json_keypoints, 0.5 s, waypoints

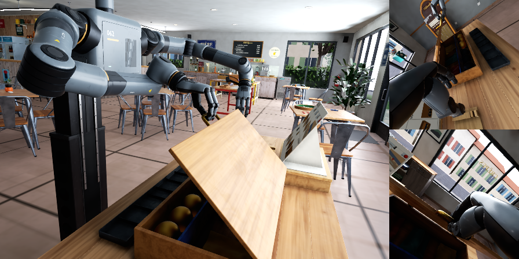R 518 -70 338, 41 -1 -91, 91 -1 41, 0, tips 17 38 123, 24 49 124, 6 48 122, -13 48 121. L 518 394 271, -1 0 -100, -24 97 1, 50, tips 17 -14 124, 27 -80 125, 6 -80 125, -16 -80 121. Base. Camera 750 -802 495, -35 90 -26, 93 37 6
{"right": {"points": [469.6, -69.2, 447.3, 509.2, -70.1, 333.5, 527.4, -70.3, 341.7], "thumb": [17.4, 37.8, 122.7], "index": [23.7, 49.1, 124.2], "middle": [5.6, 47.7, 122.2], "ring": [-12.7, 48.4, 121.0]}, "left": {"points": [518.9, 394.0, 391.0, 509.3, 428.2, 271.2, 526.3, 360.4, 270.8], "thumb": [17.0, -13.7, 123.7], "index": [26.6, -80.4, 124.7], "middle": [5.6, -79.9, 124.7], "ring": [-15.6, -80.5, 121.1]}, "base": [0.0, 0.0, 0.000]}

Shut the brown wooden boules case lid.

{"right": {"points": [425.3, -69.7, 398.8, 464.3, -70.8, 284.9, 482.6, -71.0, 292.9], "thumb": [18.5, 54.2, 116.4], "index": [22.6, 39.4, 119.8], "middle": [5.6, 46.0, 121.3], "ring": [-12.7, 43.4, 118.5]}, "left": {"points": [516.5, 393.3, 392.0, 507.1, 427.9, 272.2, 524.2, 359.7, 271.8], "thumb": [17.0, -13.4, 123.7], "index": [26.6, -80.8, 124.7], "middle": [5.6, -79.2, 124.6], "ring": [-15.7, -80.2, 121.1]}}
